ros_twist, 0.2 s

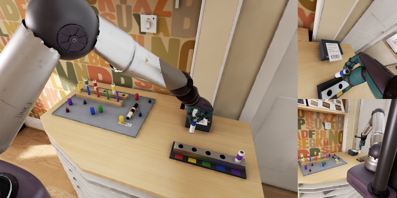R 569 -411 161, 0 0 -100, 71 -70 0, 11, tips 15 31 124, 24 58 125, 6 56 125, -10 42 56, -22 42 51. Base. Camera 18 -400 643, 76 26 -59, 32 -95 0

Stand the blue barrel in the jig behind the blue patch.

twist: {linear: {x: -0.086, y: -0.222, z: -0.015}, angular: {x: -0.02, y: -0.01, z: -0.31}}
gripper: {position: 0.000}
thumb: {thumb_x: 0.000, thumb_y: 0.000, thumb_z: 0.000}
index: {index_x: 0.000, index_y: 0.000, index_z: 0.000}
middle: {middle_x: 0.000, middle_y: 0.000, middle_z: 0.000}
ring: {ring_x: 0.000, ring_y: 0.000, ring_z: 0.000}
little: {little_x: 0.000, little_y: 0.000, little_z: 0.000}
cmd_vel: {linear: {x: 0.000, y: 0.000}, angular: {z: 0.00}}
